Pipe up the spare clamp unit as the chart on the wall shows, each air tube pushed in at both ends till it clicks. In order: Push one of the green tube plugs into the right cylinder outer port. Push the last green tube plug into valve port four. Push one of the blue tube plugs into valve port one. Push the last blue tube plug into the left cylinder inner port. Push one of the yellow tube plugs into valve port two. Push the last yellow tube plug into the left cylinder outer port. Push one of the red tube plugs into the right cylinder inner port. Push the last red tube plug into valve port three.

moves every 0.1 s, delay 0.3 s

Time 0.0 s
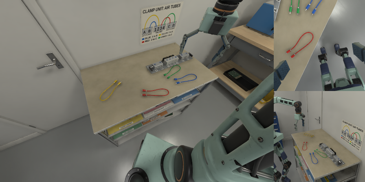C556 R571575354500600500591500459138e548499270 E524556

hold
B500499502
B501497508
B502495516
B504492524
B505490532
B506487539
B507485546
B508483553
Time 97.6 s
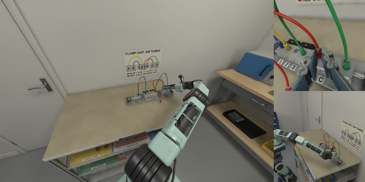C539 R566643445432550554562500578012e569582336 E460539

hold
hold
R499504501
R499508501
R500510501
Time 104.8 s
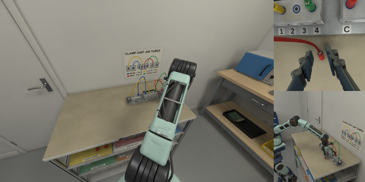C539 R555655420476596512584514552031e543546340 E460539

R500502500
hold
R500500500500500500468
hold
hold
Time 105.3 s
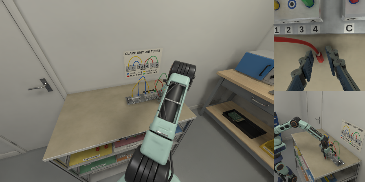C539 R555660420476596512584514552031e544548341 E460539

hold
hold
hold
R500494500501500501500
R500483500504501501500
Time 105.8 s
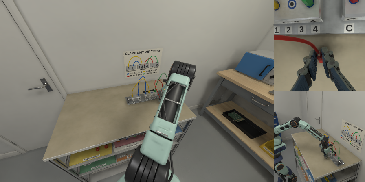C539 R555660420476596512584514552013e544548341 E460539

R499474501507503502500
R496469502511505504500
R493472504514506505500
R491480506516506505500
R489488508516506505500
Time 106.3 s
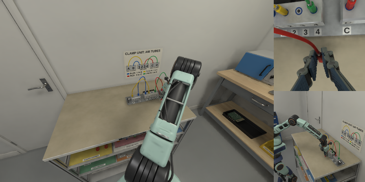C539 R555652421474594521586512550013e545543337 E460539

R488492509516507505500
R488492508516507505500
R488493508516507504500
R488495508514506503500
R488496508514506503500
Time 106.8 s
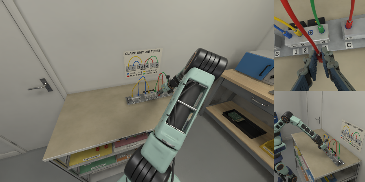C539 R549643424471581551591506542013e551532324 E460539

R487497508514506503500
R487497509513506503500
R488497514512505503500
R489499521509504502500
R491503522506502501500
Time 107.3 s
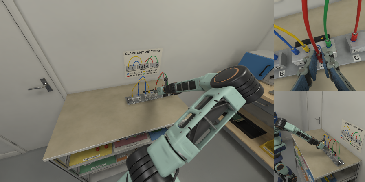C539 R542641429475564573595501531013e571541310 E460539

R492505518
R496503510
R498501504
hold
hold
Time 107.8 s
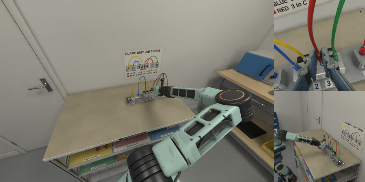C539 R537642438477554581596500527013e583562310 E460539

hold
R499505500
R499509501e504513501
R499510502
R500508501
R500508500
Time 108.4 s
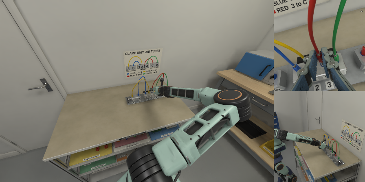C539 R537643439477554581596500527013e583563311 E460539

R500507500
R500504500
hold
hold
R500505500
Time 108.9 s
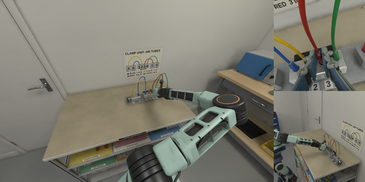C539 R537647440478554581596500527013e584569312 E460539

R500509500
R500511500
R500512500
R500513500
R500511500
R500511500
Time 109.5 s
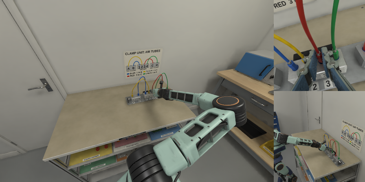C539 R537649440477554581596500527013e585571312 E460539

hold
R500508500
R499505500
R499502500
R500500500
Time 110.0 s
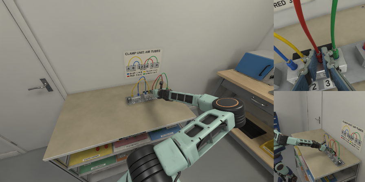C539 R537650440477553582596499527013e585573312 E460539

R500499500
hold
hold
hold
R500499500500500500514
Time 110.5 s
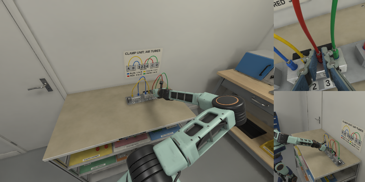C539 R537649440478554581596500527013e584570312 E460539

R500499500500500500510
hold
hold
R500499499
R502494492
R504488485
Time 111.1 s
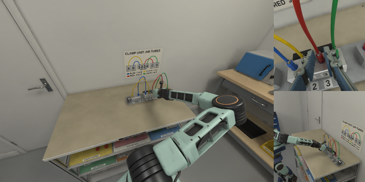C539 R537649440478554581596500527023e584570312 E460539

R507480477
R508474472498500500540
R508471470494500499540e484444480
R507471472491500498540e465426488
R506473477490500497540
